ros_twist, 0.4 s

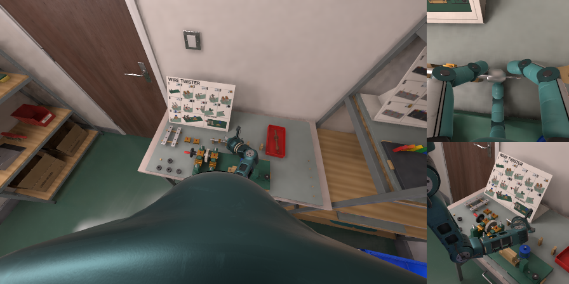R 544 -83 49, 59 6 -81, -45 -81 -39, 34, tips 0 -25 152, 21 12 152, -22 13 152. Base. Camera 96 4 824, 50 3 -87, 7 -100 0

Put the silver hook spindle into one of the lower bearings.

twist: {linear: {x: 0.000, y: 0.005, z: -0.006}, angular: {x: 0.00, y: 0.00, z: 0.00}}
gripper: {position: 0.029}
thumb: {thumb_x: 0.000, thumb_y: 0.008, thumb_z: 0.000}
index: {index_x: -0.007, index_y: -0.004, index_z: 0.000}
middle: {middle_x: 0.007, middle_y: -0.005, middle_z: 0.000}
cmd_vel: {linear: {x: 0.000, y: 0.000}, angular: {z: 0.000}}
